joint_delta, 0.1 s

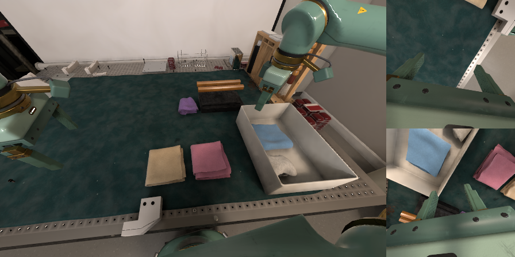R joints 131 64 -108 114 -114 112 -24, 454 -318 1025, 5 -1 -100, -57 82 -4, 56. L joints 122 60 -95 124 141 -115 13, 418 253 1024, 5 0 -100, -100 -1 -5, 106. Torso joints 259. Base. Camera 175 -17 1289, 63 -15 -76, -22 -97 0

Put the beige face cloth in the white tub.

R462442535522515482645500 L501544501506506483473500 B500500500
